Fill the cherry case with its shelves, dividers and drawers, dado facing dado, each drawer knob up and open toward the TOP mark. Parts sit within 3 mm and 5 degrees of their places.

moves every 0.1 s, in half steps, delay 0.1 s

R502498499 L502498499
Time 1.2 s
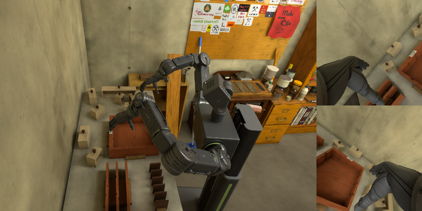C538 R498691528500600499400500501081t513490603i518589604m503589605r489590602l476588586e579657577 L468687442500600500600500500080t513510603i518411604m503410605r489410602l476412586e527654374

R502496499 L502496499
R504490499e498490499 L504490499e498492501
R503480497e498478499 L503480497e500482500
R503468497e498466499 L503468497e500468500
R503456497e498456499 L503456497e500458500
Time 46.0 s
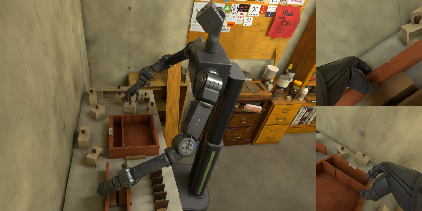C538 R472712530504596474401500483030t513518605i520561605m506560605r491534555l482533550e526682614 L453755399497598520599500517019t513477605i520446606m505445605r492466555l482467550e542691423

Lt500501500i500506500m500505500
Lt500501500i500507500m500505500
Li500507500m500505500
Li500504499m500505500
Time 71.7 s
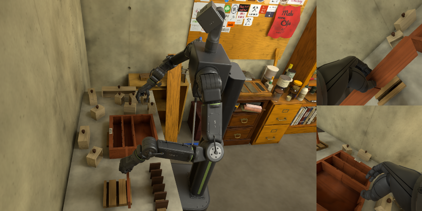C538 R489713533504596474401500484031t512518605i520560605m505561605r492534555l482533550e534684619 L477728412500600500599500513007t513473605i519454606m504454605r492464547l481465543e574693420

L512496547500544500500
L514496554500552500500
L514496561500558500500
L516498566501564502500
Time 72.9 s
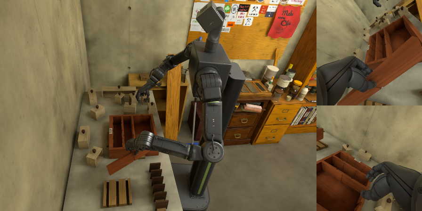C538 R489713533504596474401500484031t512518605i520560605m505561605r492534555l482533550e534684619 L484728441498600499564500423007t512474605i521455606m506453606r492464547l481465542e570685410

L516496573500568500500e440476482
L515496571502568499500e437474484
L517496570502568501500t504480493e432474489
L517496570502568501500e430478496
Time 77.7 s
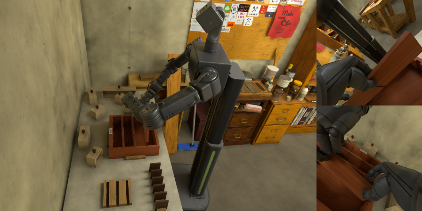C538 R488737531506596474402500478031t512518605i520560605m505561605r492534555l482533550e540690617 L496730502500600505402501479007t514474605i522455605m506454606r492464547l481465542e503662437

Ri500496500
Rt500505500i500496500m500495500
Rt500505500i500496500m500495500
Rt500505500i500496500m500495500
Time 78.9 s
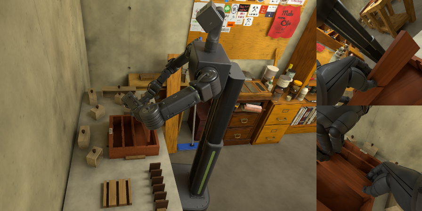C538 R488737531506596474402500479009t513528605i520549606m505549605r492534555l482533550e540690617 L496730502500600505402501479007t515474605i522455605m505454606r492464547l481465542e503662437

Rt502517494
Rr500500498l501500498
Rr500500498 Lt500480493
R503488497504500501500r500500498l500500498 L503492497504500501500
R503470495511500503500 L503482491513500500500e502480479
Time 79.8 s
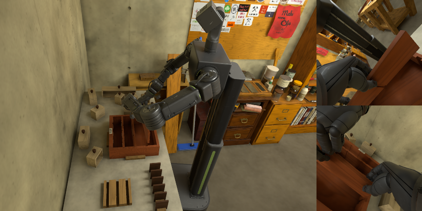C538 R488733532503599486402500481007t513529605i519549605m506549605r492533550l482533545e537690614 L496730502499598518402502482007t515474605i522455605m505454606r492464547l481465542e504659433

hold
hold
R502500501502500499500
Rr500501499l500501499
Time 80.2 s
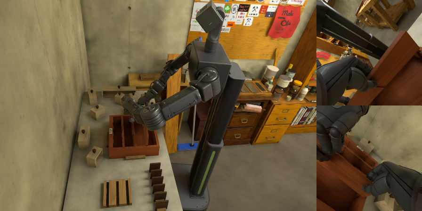C538 R489733533501600493401500484007t513529605i519549605m506549605r491534548l482534544e536691612 L496732502498597525401502485007t515474605i522455605m505454606r492464547l481465542e504659432

Lt499480493i495513494m500504498
hold
hold
R502500501 L503500503
R502502501
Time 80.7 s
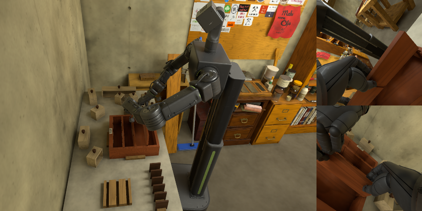C538 R489733533501600494401500484007t512529605i519549605m506549605r492535547l482535543e536691612 L496732502498597525401502485007t513474605i518454605m506454606r492464547l481465542e504659432

R502506501498500499500m499490495r500501500 L503502503
R502506501 L502504501498500501500
R502506499 L501504502
R500504500 L501504502
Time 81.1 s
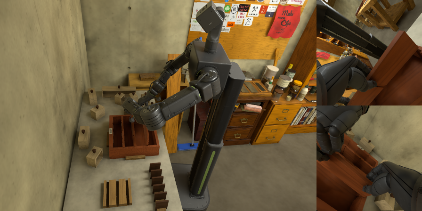C538 R489734533502600493401501484007t512529605i519549605m506548605r492536547l482535543e536691612 L496733502498597525401502485007t513474605i518454605m506454606r492464547l481465542e504660433

R502504499 L502502501
R506504500 L504502501500502500500
R506504500 L504502501
R502504499 L502502501
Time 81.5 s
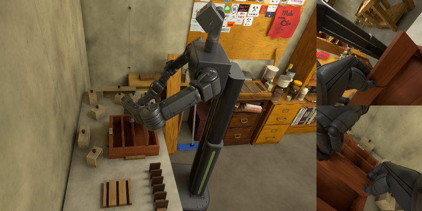C538 R489735533502600493401501484007t512529605i519549605m506548605r492536547l482535543e537691612 L496734502499597524401502485007t513474605i518454605m506454606r492464547l481465542e504660433

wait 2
Ri500494498
hold
Lt499481493
hold
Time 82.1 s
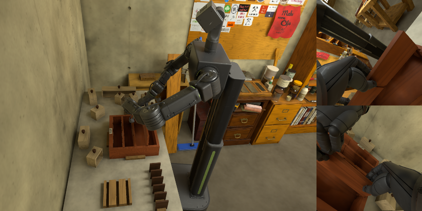C538 R489735533502600493401501484007t512529605i520548605m506548605r492536547l482535543e537692612 L496734503499597524401502486007t513474605i518454606m506454606r492464547l481465542e504660434

hold
R502498501502502499500 L499500502502500499500
L497502503504502499500
R501498502504502499500
L501502502
L502502501502500501500
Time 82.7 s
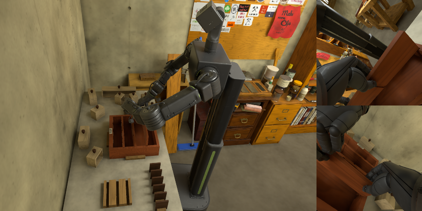C538 R489735534502600494401501485007t513529605i521548605m506548605r492536547l482535543e537692612 L495735503500597526401503486007t513474605i518454606m506454606r492464547l481465542e504661434

R504498499502500501500 L502502501
R504500499 L500502500502500501500t498481493i499513495m499505497
L500502500502502499500
R502500499502500499500 L502502501502500499500
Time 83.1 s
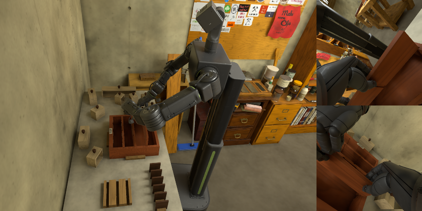C538 R489735534502600495401501485007t513529605i521549605m506548605r492536547l482535543e536692611 L495735503499596527401503486007t513473605i519454606m506454606r492464547l481465542e504661434

R502500499 L504504501
R501502498 L504506499502498501500
R503502497502500501500 L503508497502500501500
R503504497 L504506499
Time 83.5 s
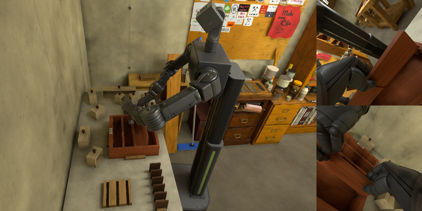C538 R489736533502600496401502485007t513529605i521548605m506548605r492536547l482535543e536692611 L495736502499596528401503486007t513473605i520454606m505454606r492464547l481465542e505662433

R503504497t503517494i499495498m499489494 L502504499
R502504499 L502502499
hold
hold
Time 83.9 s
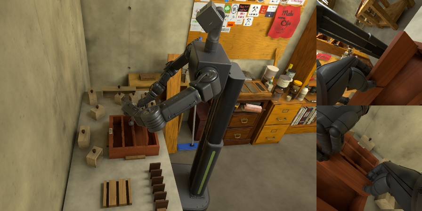C538 R489737533502600497401501485007t513529605i521548605m507548605r492536547l482535543e536693610 L495737502499596528401503486007t513473605i521454606m505454606r492464547l481465542e505663433

hold
R502508499499500498500 L502508501
R500518500 L502518501499500498500
R502532499499500498500 L502530501
R502542499 L502538501
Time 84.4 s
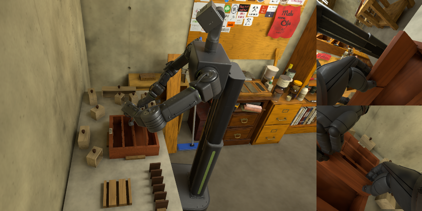C538 R489738533503600497401502485007t513529605i521548605m507548605r492536547l482535543e537693610 L495739502499596528401504486007t513473605i521454606m505454606r492464547l481465542e505663434

R502548499 L502546501
R501550498e503508491 L502550499e501524523
R501548498500500500500 L502548499e501522523
R502542499t502513496i499497499m498492497 L502544499t499486495i498509496m500504498e500520521
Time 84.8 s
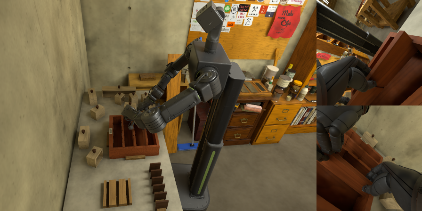C538 R489746533503600497401503485007t513528605i521548605m507548605r492536547l482535543e538694609 L495746502500596528401505486007t513473605i521454606m505454606r492464547l481465542e506668437

R502534499t501505499i500499500m499497499 L502536501t499495499i499503499m500501500
R502526501t500499500i500501500m500501500 L502528501t500501500i500499500m500499500
R502516501t500499500i500501500 Lt500501500i500499500m500498500
Rt500499500i500502500m501502500 L502506499t500501500i500498500m500498500
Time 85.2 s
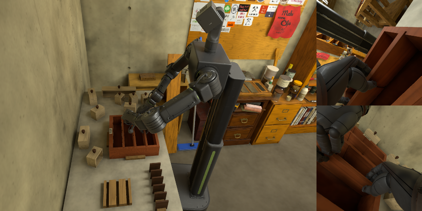C538 R489752533503600497401503485009t513527605i521549605m506549605r492536547l482535543e539695608 L495753502500596528401505486009t513475605i521453606m506453606r492464547l481465542e506671440

Rt500498500i500503500m501502500 L502500499500500500500t500502500i500498500m500497500
Rt500494500i500506500m500506500r500499501l500499501 L502500499t500505500i500493500m500493500r500501501l500500501
Rt500491499i500510500m499510500r500499504l500500502 Lt500509499i499487499m500489499r500500503l501502502
Rt500493499r500499503l500499503 Lt500506499m500490499r500501504l500501503
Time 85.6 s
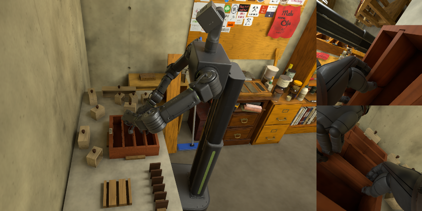C538 R489753533503600497401503485015t513524605i521553605m507552605r492536547l482535543e539696608 L495754502500596528401505486015t513477605i521450606m506449606r492464547l481465543e506671440

Ri499505500m499505500r500499506l501498503 Lt500502500m500494500r500503504l501502505
Rt500499500m499502500l501499504 Li500498500r500502504
Rl500499503 Lr500501504l500500503
Rr500500502l500500503 Ll500500501
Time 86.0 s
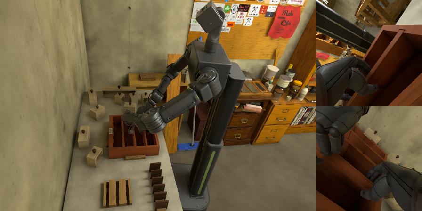C538 R489753533503600497401503485030t513518605i520561605m506560605r492534553l482533547e539696608 L495754502500596528401505486031t513483605i520439605m506439605r492466552l482467548e506671440

Ll500500502
Lr500500501
R502484499 L502484499
R502456499 L502458501
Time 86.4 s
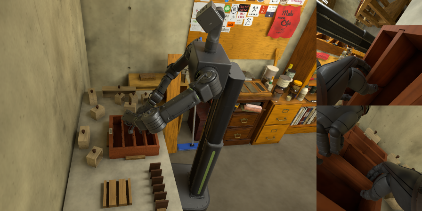C538 R489753533503600497401503485030t513518605i520561605m505561605r492534555l482533550e539696608 L495754502500596528401505486030t513482605i520439605m506439605r492466555l482467550e506671440

R499426502500496500500 L506430492498492501500
R492402509500492500500 L511410474494480500500e504444438
R476404524501476502500 L519414451487464498500t500496499i500501500m500502500
R453420544503456503500 L525436430482448497500t500491498i500503499m499504499r500500499l500500499
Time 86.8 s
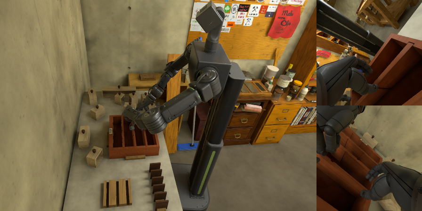C538 R488741534503600497402503482030t513518605i520561605m505561605r492534555l482533550e537693610 L496742500498597526402504480030t513482605i520439605m506439605r492466555l482467550e506666434

R432444564504436505500 L529464416479436494500t500497500i500501500m500501500r499500500l501500500
R419458577502426506500 L531482409477430492500t499501500i500501500r500500501
R413458585499422504500 L531492407478428490500m500499500r500500501
R410444588499422502500 L531496407481428487500e574466421
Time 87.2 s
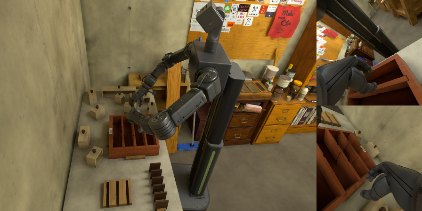C538 R475731546501600500417501444030t513518605i520561605m505561605r492534555l482533550e531677624 L501736484494599511419501441025t513479604i520441605m506441605r492466556l483467550e517657414

R409428586499424502500 L530498405486428488500t500501500
R411416579499428502500 L531498403488426489500
R422418567497436503500 L533500400491426492500
R440432551496448501500 L533502400496424493500
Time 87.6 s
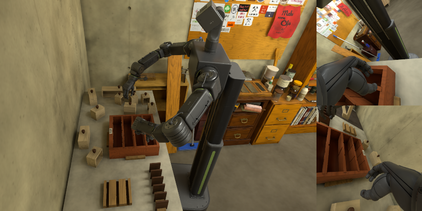C538 R462721558501600501444501417030t513518605i520561605m505561605r492534555l482533550e526663629 L505736470497600502446500416026t512480604i520441605m505441605r492466556l483467550e528652405

R462454534496464501500 L532502398499426496500
R482474518 L534504398499424498500
L533510402499428498500
L531522409500432500500
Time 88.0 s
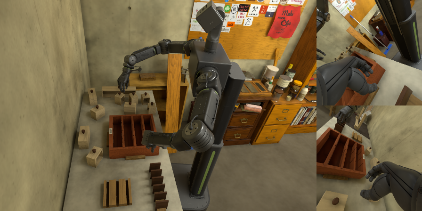C538 R456713563500600499462499408030t513518605i520561605m505561605r492534555l482533550e522658629 L510736453500600500488500401026t512480604i520441605m505441605r492466556l483467550e546646395

L522536429500446500500
L513548454498468501500
L506544479498486501500
hold
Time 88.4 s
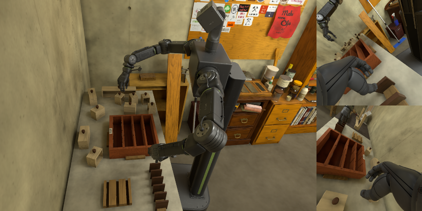C538 R456713563500600499462499408030t513518605i520561605m505561605r492534555l482533550e522658629 L514743441500600500516500401026t512480604i520441605m505441605r492466556l483467550e556643393

hold
hold
hold
hold
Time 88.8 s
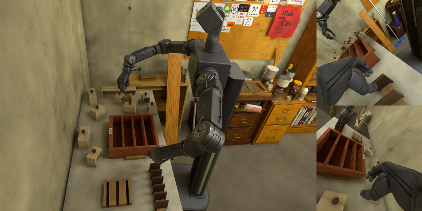C538 R456713563500600499462499408030t513518605i520561605m505561605r492534555l482533550e522658629 L514745441500600500517500401026t512480604i520441605m505441605r492466556l483467550e555644393

hold
hold
hold
hold
L501498502
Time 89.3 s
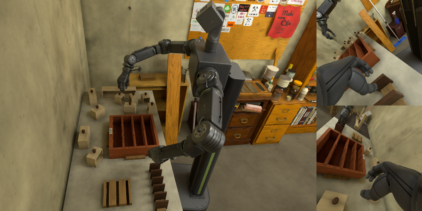C538 R456713563500600499462499408030t513518605i520561605m505561605r492534555l482533550e522658629 L514745441500600500517500401026t512480604i520441605m505441605r492466556l483467550e555644393

R503500503
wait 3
L503514503
L504530505
L504540505
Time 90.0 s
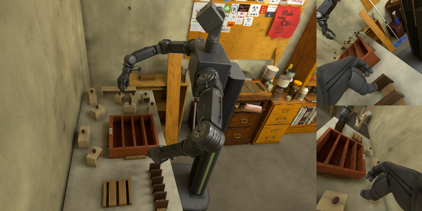C538 R456714564500600499462499408030t513518605i520561605m505561605r492534555l482533550e522658629 L513746441500600500517500401026t512480604i520441605m505441605r492466556l483467550e554646393

L501542504t500498500i500502500m500502500
L501538502t500496500i500504500m500504500
L502534499t500496500i500504500m500504500
L502522501t500496500i500504500m500505500
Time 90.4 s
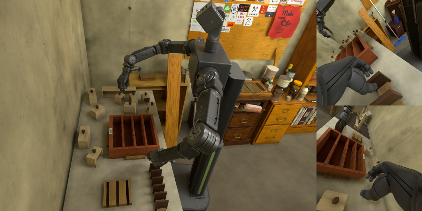C538 R456714564500600499462499408030t513518605i520561605m505561605r492534555l482533550e522658629 L513752442500600500517500401022t513478604i520443605m505443605r492466556l483467550e551649395

Lt500497500i500504500m500504500
Lt500497500i500504500m500504500
Lt500496500i500505500m500505500
Lt500496500i500505500m500505500
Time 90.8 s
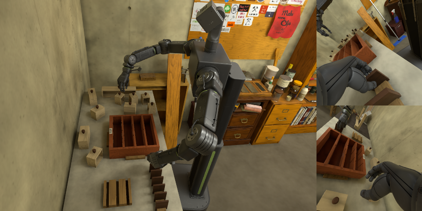C538 R456714564500600499462499408030t513518605i520561605m505561605r492534555l482533550e522658629 L514755442500600500517500401013t513474604i520448605m505448605r492466556l483467550e550651395

Lt500496500i500505500m500505500
Lt500496500i500505500m500505500
Lt500501500m501500500
Lt501492497i499503498m500503498r500500499l500500499
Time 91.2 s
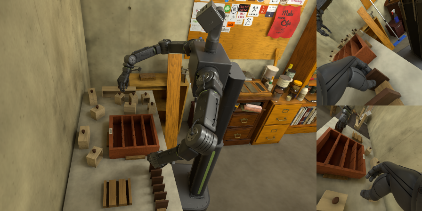C538 R456714564500600499462499408030t513518605i520561605m505561605r492534555l482533550e522658629 L513755442500600500517500401005t513471605i521453606m505453606r492466556l483467550e550651395

L502498501t502483494i498506497m499506496r500500497l500500498
L502484501t502478491i498508496m499509495
L502464501l500500498
L502438501i498510496r500500498l501500498
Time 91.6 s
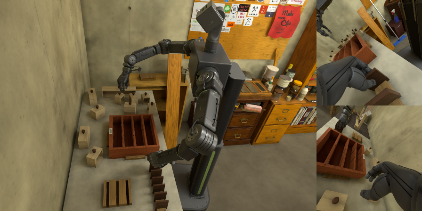C538 R456714564500600499462499408030t513518605i520561605m505561605r492534555l482533550e522658629 L513754442500600500517500401003t513469604i520454605m505454605r492466553l482467548e551650395

L502418499m499509495r500500498
L502408501499500498500r500500498l501500498
L502408501
L502422501r500500498l500500498
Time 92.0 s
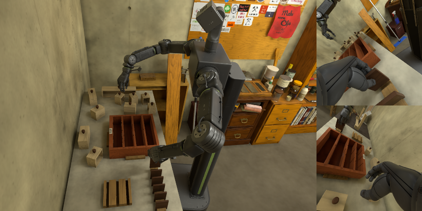C538 R456714564500600499462499408030t513518605i520561605m505561605r492534555l482533550e522658629 L514743442500600499517499401002t513469604i521454605m505454605r492467551l483467546e556644393

L502440501
L502464501
L502482501r500499498l500499499
hold
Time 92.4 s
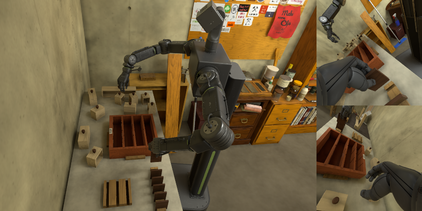C538 R456714564500600499462499408030t513518605i520561605m505561605r492534555l482533550e522658629 L514731442500600499517499401002t513469604i521454605m505454605r492467549l482467544e562638392

hold
hold
L484498515498500499500t502484494i497508497m499507497r499499499l500499499
R502498501 L462498532493500498500t501486495m499506497
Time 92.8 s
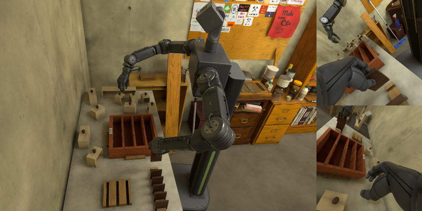C538 R456714564500600499462499408030t513518605i520561605m505561605r492534555l482533550e522658629 L514731442501600499517499401002t513469604i521454605m505454605r492466548l482466544e562638392

L433496554489500497500t501488496i498507498
L411496571484500494500t501489496r500499499
L394496584482500495500t501489496i499506497m500505498
L387496590479500494500t501490496m500504498
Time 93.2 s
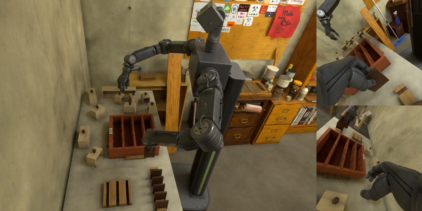C538 R456713564500600499462499408030t513518605i520561605m505561605r492534555l482533550e522658629 L502731450503600493517492402003t513470604i520454606m505454605r491465547l482465543e553643393

L383494592479500494500t501490497i499505498r500499500e366542561
L382492592479500494500e360532578
L382492594479500494500
L384492593480502496500t500491497
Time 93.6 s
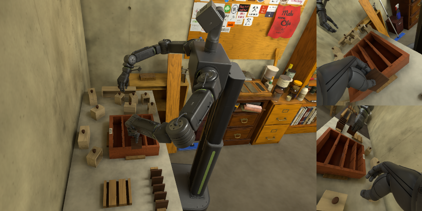C538 R455713564500600499462499408030t513518605i520561605m505561605r492534555l482533550e522658629 L482731465508598481516480403004t513470604i520453605m505453605r492464547l482465543e531651402

L391498587480502496500
L399504581482502497500m500504499
L416512567484500496500
L431516556487500498500t501491497
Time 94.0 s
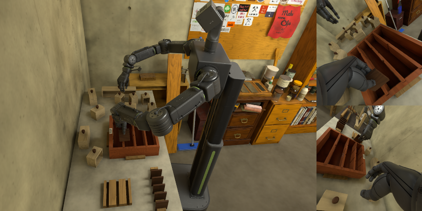C538 R455714564500600499462499408030t513518605i520561605m505561605r492534555l482533550e522658629 L462731481512594469514468406004t512470604i520454605m505453605r492464547l482465543e508655424

L449518540489500499500
L463516530
L480512517496500501500
L492506509498500501500
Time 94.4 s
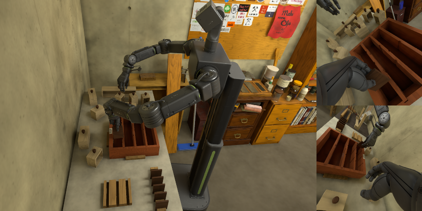C538 R456714564500600499462499408030t513518605i520561605m505561605r492534555l482533550e522658629 L455734486513593465514463408004t512470604i520454605m505453606r492464547l482465543e503657434

hold
hold
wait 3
L503498497
L503498495
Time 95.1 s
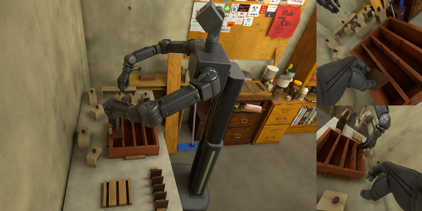C538 R456714564500600499462499408030t513518605i520561605m505561605r492534555l482533550e522658629 L454734487513593464514463408004t512470604i520454605m505453606r492464547l482465543e502658436

hold
hold
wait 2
L504502501501500504500
L507504504502500508500
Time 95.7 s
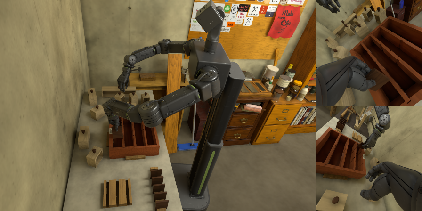C538 R456714564500600499462499408030t513518605i520561605m505561605r492534555l482533550e522658629 L454734487513593464514463408004t512470604i520454605m505453606r492464547l482465543e502658436

L509506503502500508500e502498493
L506508500
L502506499
L499506498
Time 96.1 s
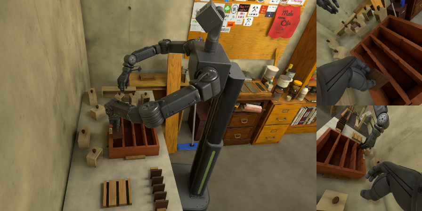C538 R456714564500600499462499408030t513518605i520561605m505561605r492534555l482533550e522658629 L455736487509593465515464408004t512470604i520454605m505453606r492464547l482465543e502658435

L500504500
L498502501501502498500
L498502501501506498500
L498502501499508498500
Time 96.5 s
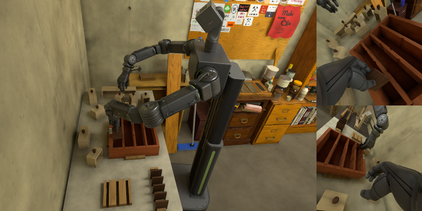C538 R455714564500600499462499408030t513518605i520561605m505561605r492534555l482533550e522658629 L454736487510593465514464408004t512470604i520454605m505453606r492464547l482465543e502658435

L500500500499510498500
L501500502499510498500
L501498502
hold
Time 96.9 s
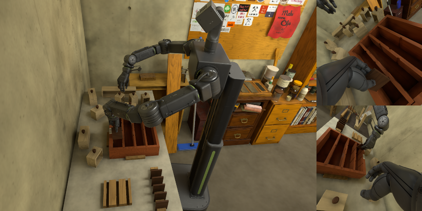C538 R456714564500600499462499408030t513518605i520561605m505561605r492534555l482533550e522658629 L454737487509593465508464407004t512470604i520454605m505453606r492464547l482465543e502659438

Li499504498m500505497
hold
hold
L503498497507500502500
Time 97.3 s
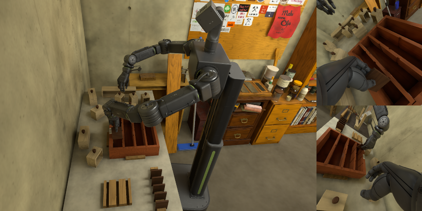C538 R456714564500600499462499408030t513518605i520561605m505561605r492534555l482533550e522658629 L454737487509593465508464407004t512470604i519453605m505454605r492464547l482465543e501659438

L505498496510500505500
L505498496511500507500
L506500498504500507500
L506502498500500508500
